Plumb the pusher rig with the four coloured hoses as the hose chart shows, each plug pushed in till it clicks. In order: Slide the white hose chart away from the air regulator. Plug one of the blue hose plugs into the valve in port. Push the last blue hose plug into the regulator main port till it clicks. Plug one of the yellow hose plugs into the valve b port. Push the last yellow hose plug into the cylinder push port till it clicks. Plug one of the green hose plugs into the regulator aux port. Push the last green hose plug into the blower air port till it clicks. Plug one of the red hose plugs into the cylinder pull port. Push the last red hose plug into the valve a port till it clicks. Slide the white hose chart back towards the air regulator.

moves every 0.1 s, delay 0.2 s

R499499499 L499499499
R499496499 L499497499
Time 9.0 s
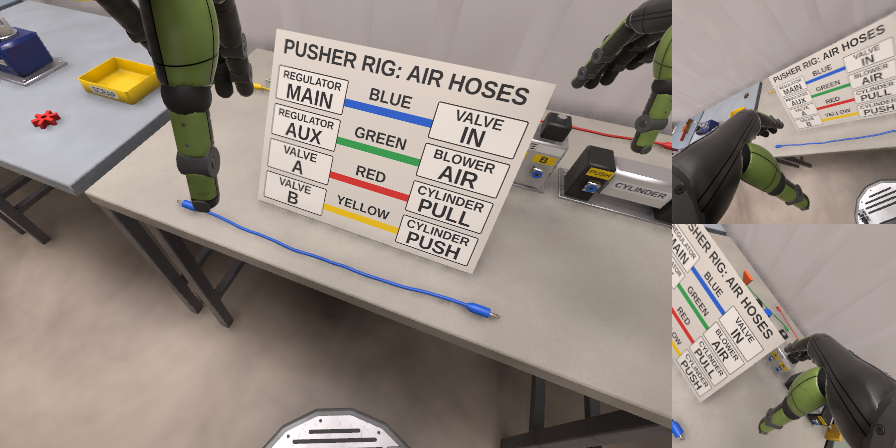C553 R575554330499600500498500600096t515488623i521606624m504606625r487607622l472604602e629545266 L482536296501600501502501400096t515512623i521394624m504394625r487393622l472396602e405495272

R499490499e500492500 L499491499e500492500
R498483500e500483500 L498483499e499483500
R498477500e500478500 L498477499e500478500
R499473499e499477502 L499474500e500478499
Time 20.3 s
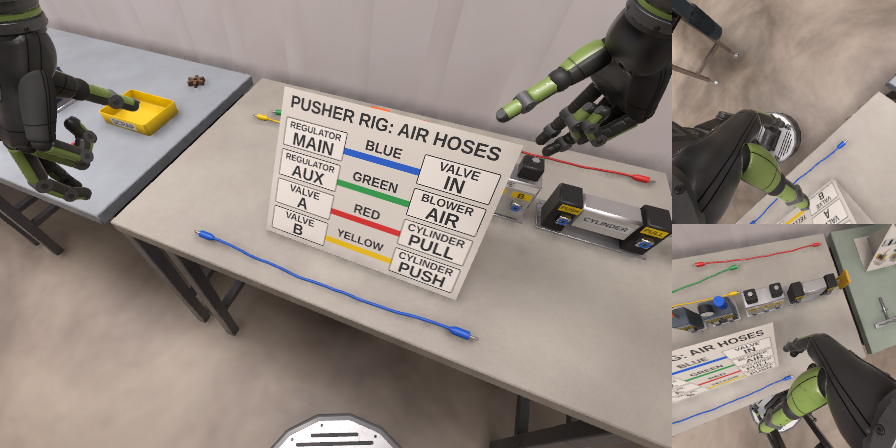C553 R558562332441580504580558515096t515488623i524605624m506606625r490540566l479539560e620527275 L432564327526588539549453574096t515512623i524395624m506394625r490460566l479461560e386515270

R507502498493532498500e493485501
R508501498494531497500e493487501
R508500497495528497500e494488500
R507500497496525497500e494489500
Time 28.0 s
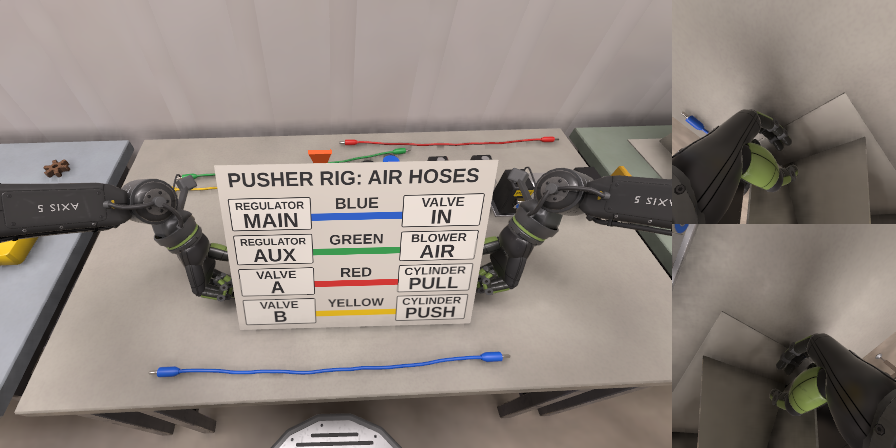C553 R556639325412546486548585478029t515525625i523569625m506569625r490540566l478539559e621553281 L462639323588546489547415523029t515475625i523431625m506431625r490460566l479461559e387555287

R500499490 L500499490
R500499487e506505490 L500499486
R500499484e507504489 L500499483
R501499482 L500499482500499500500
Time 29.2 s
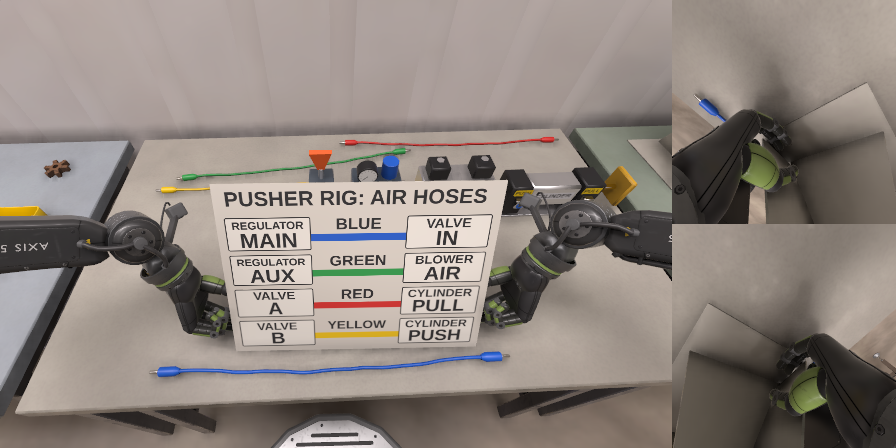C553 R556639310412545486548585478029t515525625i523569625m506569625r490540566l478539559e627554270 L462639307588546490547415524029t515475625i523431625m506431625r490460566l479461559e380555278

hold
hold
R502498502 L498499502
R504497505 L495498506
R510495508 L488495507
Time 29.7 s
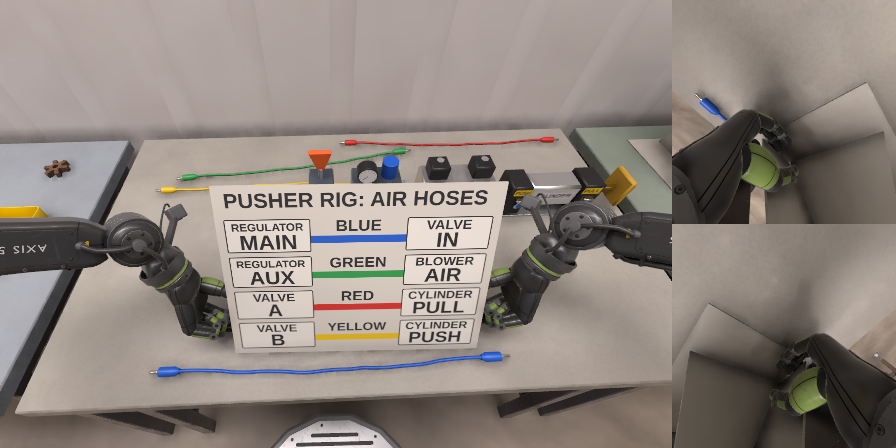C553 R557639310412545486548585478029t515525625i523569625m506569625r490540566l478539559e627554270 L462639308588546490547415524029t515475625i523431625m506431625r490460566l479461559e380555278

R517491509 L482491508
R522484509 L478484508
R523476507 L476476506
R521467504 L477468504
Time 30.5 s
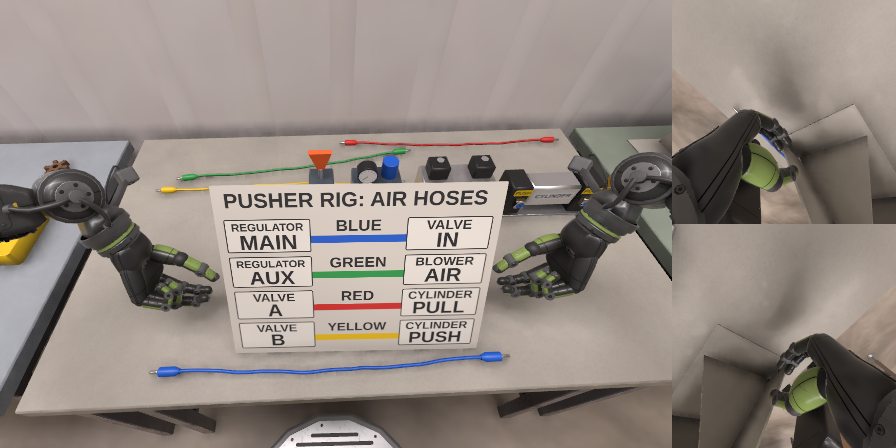C553 R572615316412546486548585478029t515525625i523569625m506569625r490540566l478539559e631550260 L446615312588546490547415524029t515475625i523431625m506431625r490460566l479461559e373549265

R502449500501502498500 L496448501500497501500
R500453501502506496500 L495452502501494504500
R498457503502509494500e500490496 L493458504502491507500
R496463505503513491500e498488502 L492463506503488509500
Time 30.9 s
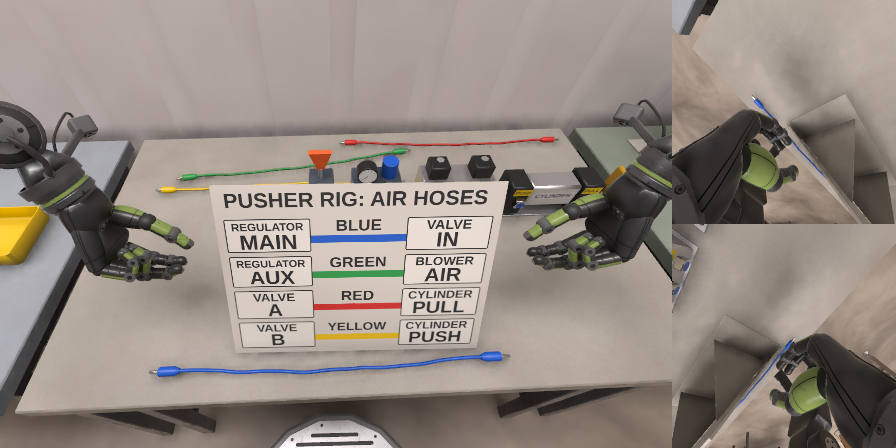C553 R573596317413549491550584477029t515525625i523569625m506569625r490540566l478539559e632548255 L444596313587549495548416526029t515475625i523431625m506431625r490460566l479461559e371544259

R494468507503516488500e498488504 L491467508503484512500
R492472508502519486500e495484511 L490471510501481514500
R491473510502521484500 L491474511500479515500
R491474510500522484500 L491475511499478516500
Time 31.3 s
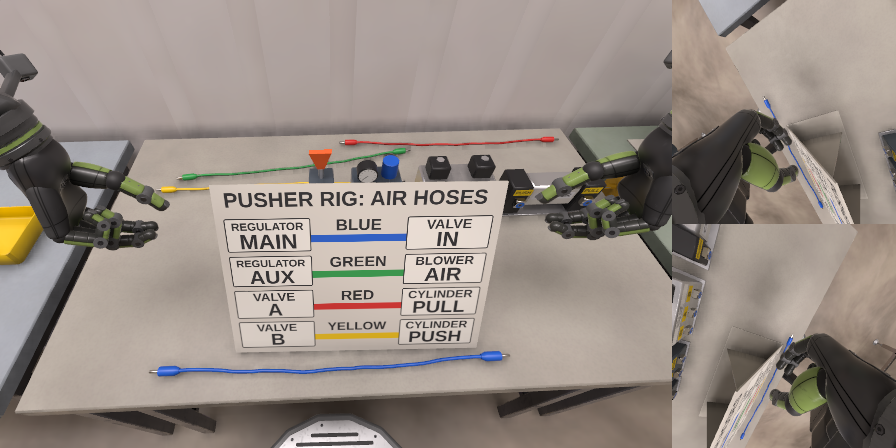C553 R571582321424563513557576468029t515524625i523569625m506569625r490540566l478539559e631542258 L440582318576563517555425535029t515475625i523431625m506431625r490460566l479461559e372538259

R491475510499523484500 L490474511498478517500e514473516
R491476510497522485500 L491475511497479516500e517471517
R492477509496521486500 L492477510496480514500
R493480508496518488500 L493481509495482511500
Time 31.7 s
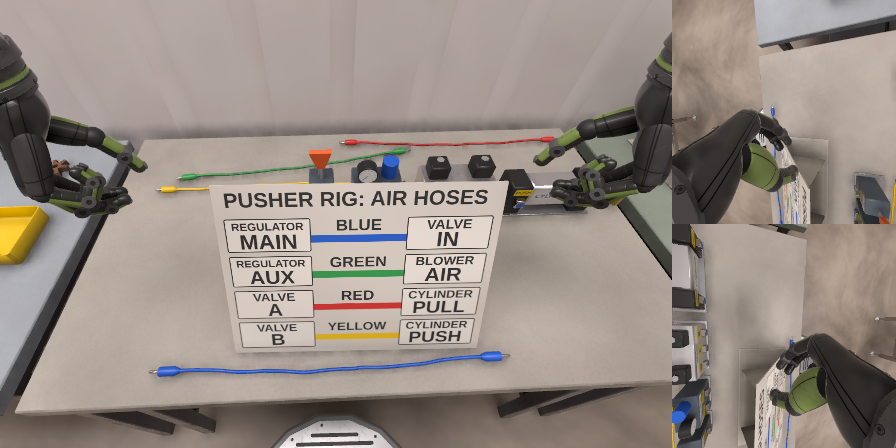C553 R568572327449580533559560446029t515524625i523569625m506569625r490540566l478539559e625530268 L434571324549580536557440556029t515475625i523431625m506431625r490460566l479461559e378526266

R493484507497515491500 L495485507496485509500
R495489504498510494500 L497490504497490506500
R498493502498506496500 L498493502498494504500
R500496500 L499496500
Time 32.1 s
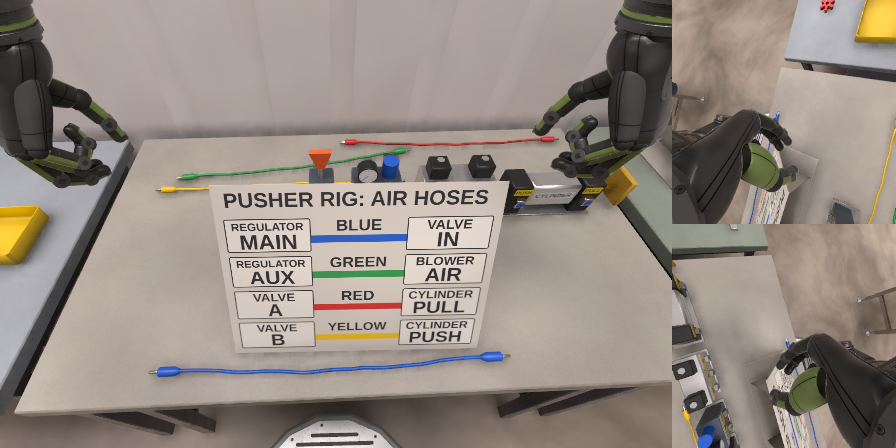C553 R566565330471588538553548430029t515524625i523569625m506569625r490540566l478539559e617521276 L431565328528588539550452573029t515475625i523431625m506431625r490460566l479461559e384519271

R500498499500501500500 L500498499
hold
hold
B500501501
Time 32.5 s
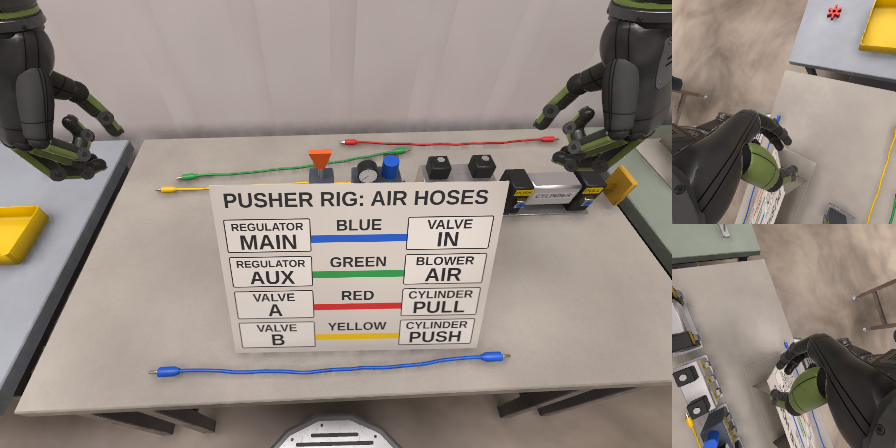C553 R566564330472588538552547429029t515524625i523569625m506569625r490540566l478539559e616520277 L431564328526588539549453573029t515475625i523431625m506431625r490460566l479461559e385519272

B497508509
B493521523
B488534538
B485544549
B483547552
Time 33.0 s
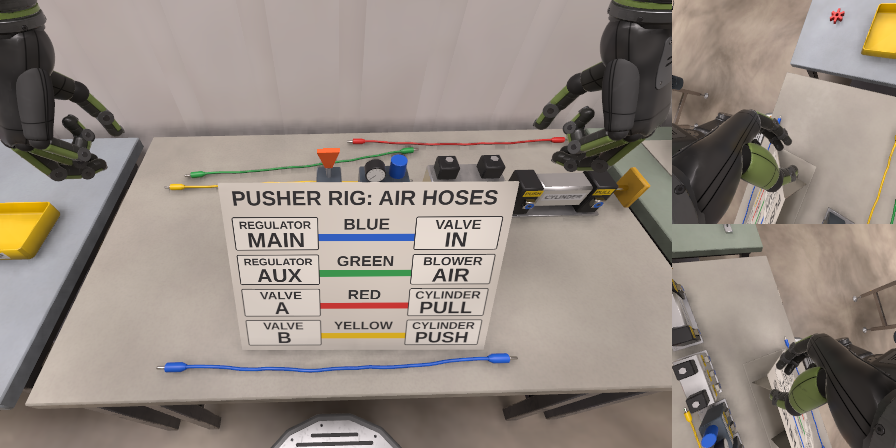C553 R565565330471588538551547428029t515525625i523569625m506569625r490540566l478539559e609520277 L430564327525589539550454573029t515475625i523431625m506431625r490460566l479461559e378519268

B484544549
B487536540
L509497500 B492523525
B497509511
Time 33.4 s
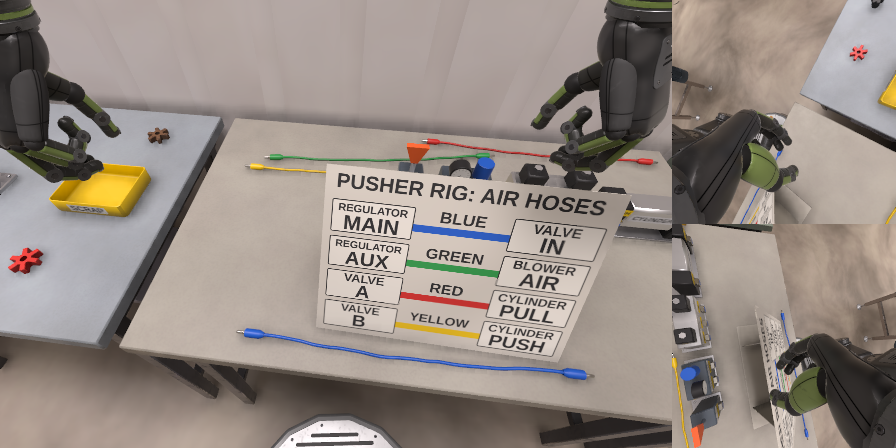C553 R567564330473588538553547429029t515524625i523569625m506569625r490540566l478539559e616520278 L431565328527588539549452573029t515475625i523431625m506431625r490460566l479461559e386519270

hold
hold
hold
hold
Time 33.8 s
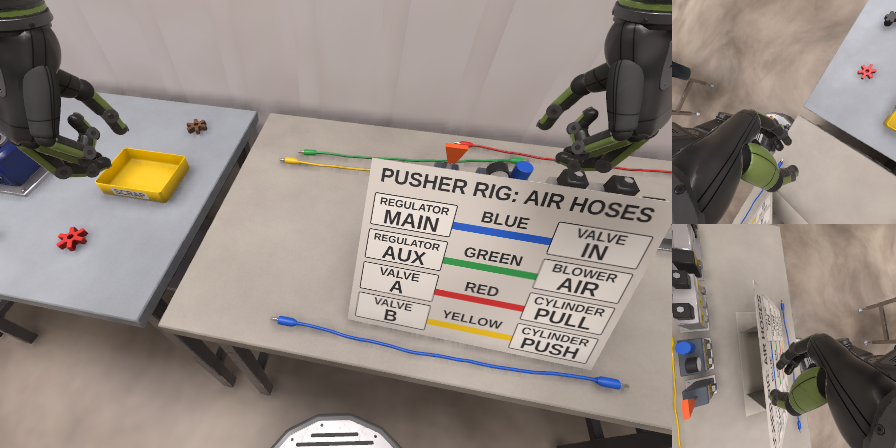C553 R568565331472588538552547428029t515524625i523569625m506569625r490540566l478539559e616521277 L432564328526588539550453573029t515475625i523431625m506431625r490460566l479461559e386518273

hold
hold
hold
hold
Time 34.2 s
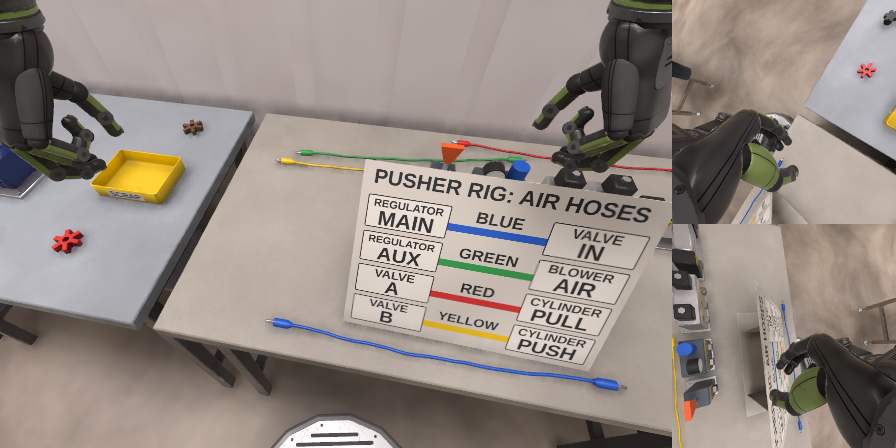C553 R566564330472588538552547429029t515524625i523569625m506569625r490540566l478539559e616520277 L431564328527588539549453573029t515475625i523431625m506431625r490460566l479461559e385519272

hold
L503502498
L505506495499499501500
L510511493498498501500
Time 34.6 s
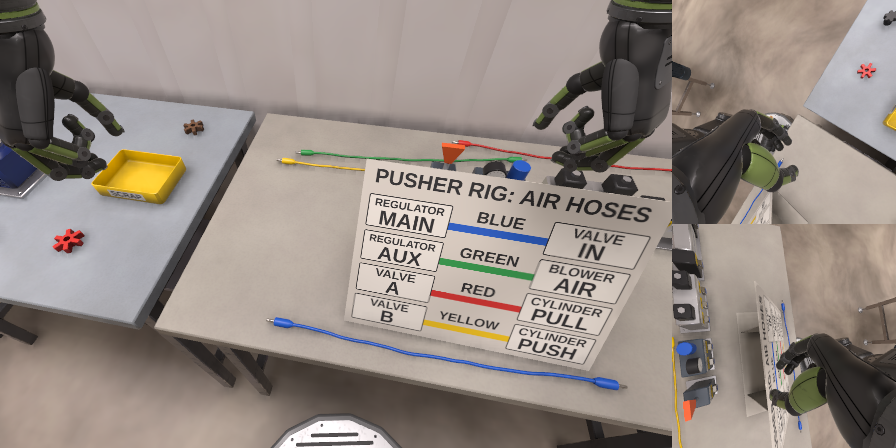C553 R566564331472588538552547429029t515524625i523569625m506569625r490540566l478539559e615520277 L431564328526588539549453573029t515475625i523431625m506431625r490460566l479461559e385519272

L516517492497497501500
L522523490496496502500
L526528487496495503500
L530532485495494503500
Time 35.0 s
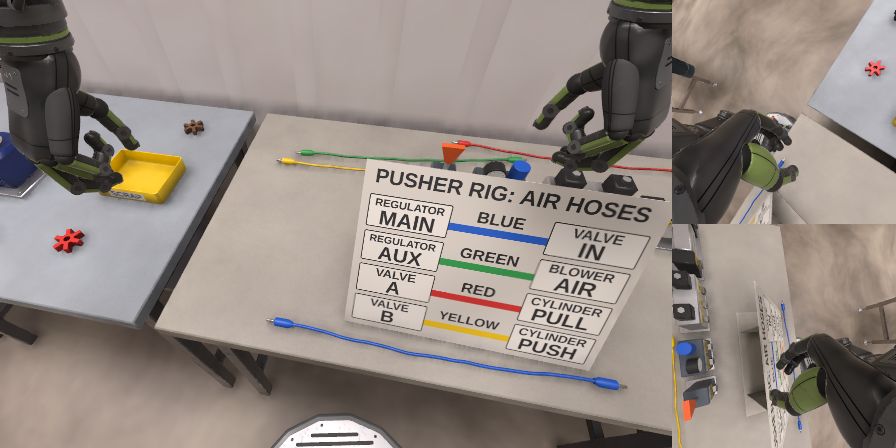C553 R566564330472588538552547429029t515524625i523569625m506569625r490540566l478539559e616520277 L437571325523590537547457577029t515475625i523431625m506431625r490460566l479461559e388519277

L533536484494494503500e523500526
L534537484493494503500
L535538483493494503500
L534538483494493503500
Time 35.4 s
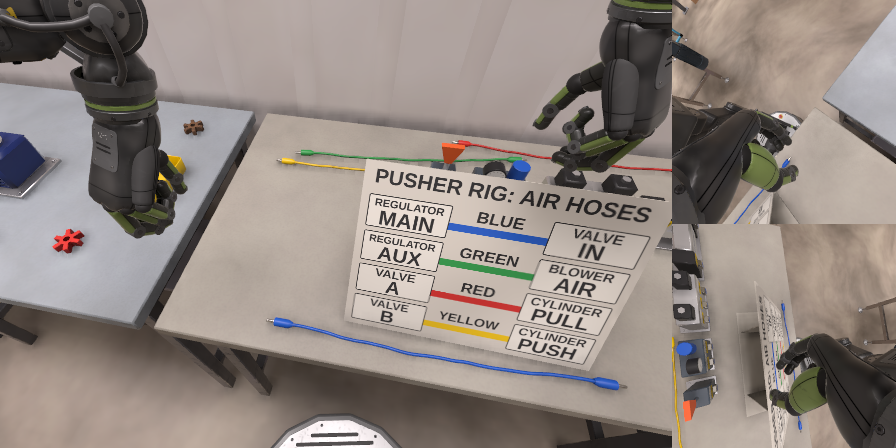C553 R566564330472588538552547429029t515524625i523569625m506569625r490540566l478539559e616520277 L450587319515594531542466584029t515475625i523431625m506431625r490460566l479461559e397520288

L534539483494493502500
L531539485493494501500
L528540487493494502500
L523542489493493502500e529525521
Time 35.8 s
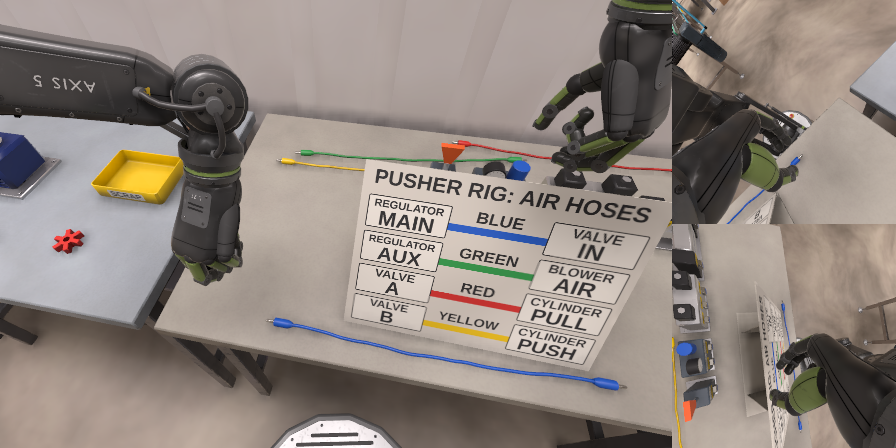C553 R566565330472588538552547429029t515524625i523569625m506569625r490540566l478539559e615520277 L465604312508597522535477591029t515475625i523431625m506431625r490460566l479461559e411527300

L518544491493493501500e525527517
L513542493494494501500e520532514
L508538495494495501500e514532510
L503532497495495501500e509526506
